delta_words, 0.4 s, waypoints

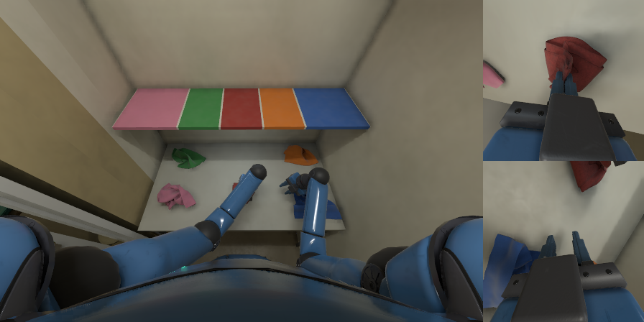R 225 757 369, -37 91 21, -56 -40 72, 35. L 7 806 389, -29 95 11, 92 31 -26, 7. Base. Head 0 54. Camera 1697, 0 81 58, 100 0 0

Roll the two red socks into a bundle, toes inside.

R right 0 L right 14 down 18 near 5 tipaway 2 cw 3 tipleft 7 close 1 B500500500
